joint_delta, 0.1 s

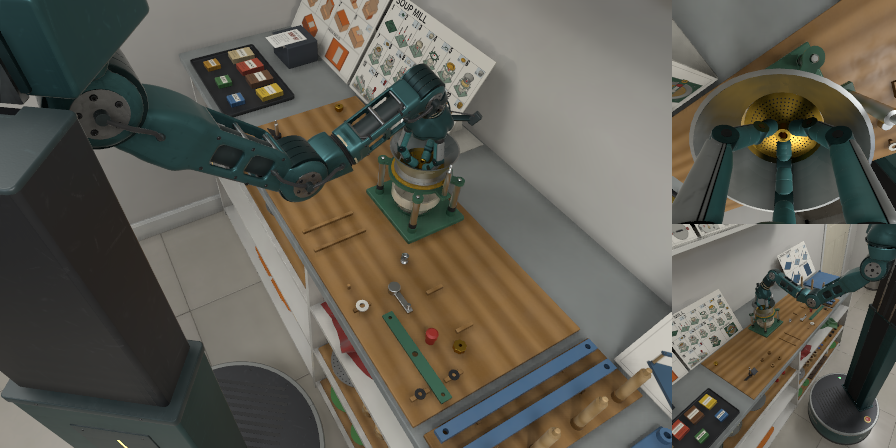R joints 51 40 73 18 -76 155, 464 -423 155, 3 -1 -100, -91 41 -3, 16, tips 0 -18 152, 14 8 151, -14 8 151. Torso joints 716. Base. Camera -348 -338 864, 65 8 -76, 13 -99 0

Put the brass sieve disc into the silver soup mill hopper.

R500500497500502500518t500491500i509505501m491505501 B500500500
